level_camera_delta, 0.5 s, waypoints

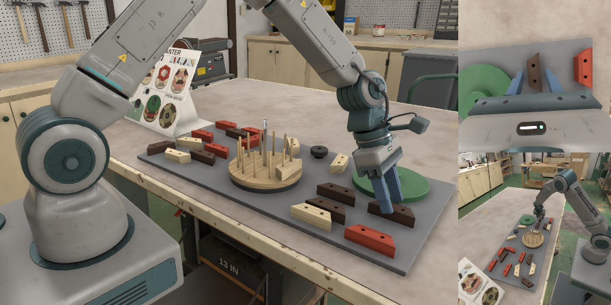R 305 379 585, 28 92 -26, -67 0 -74, 46. Base. Camera 426, -1 41 91, 100 4 0

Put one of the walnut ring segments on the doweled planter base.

R500515499500500500472 B500500500
